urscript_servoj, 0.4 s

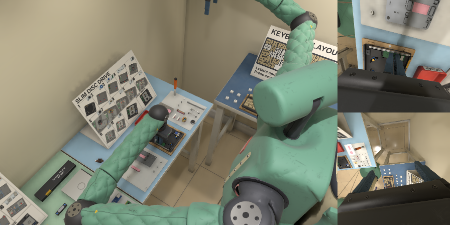R joints -27 88 54 105 95 -116 14, 543 -718 1226, 0 0 -100, 0 -100 0, 110. L joints 69 19 -90 116 -112 92 0, 537 -123 824, 0 0 -100, 99 -12 0, 5. Torso joints 669. Camera 174 535 1978, 27 -57 -78, -90 -44 0
servoj([-0.4711, 1.5283, 0.9415, 1.8252, 1.6517, -2.0301, 0.2446]) # right
rq_move(0) # right
servoj([1.1985, 0.3275, -1.5755, 2.0309, -1.9479, 1.6097, 0.0057]) # left
rq_move(243) # left
set_torso([0.669])

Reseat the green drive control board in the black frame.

servoj([-0.4721, 1.5305, 0.9404, 1.8225, 1.6525, -2.0285, 0.2437]) # right
servoj([1.1979, 0.3272, -1.5761, 2.0278, -1.9477, 1.6087, 0.0037]) # left
rq_move(239) # left
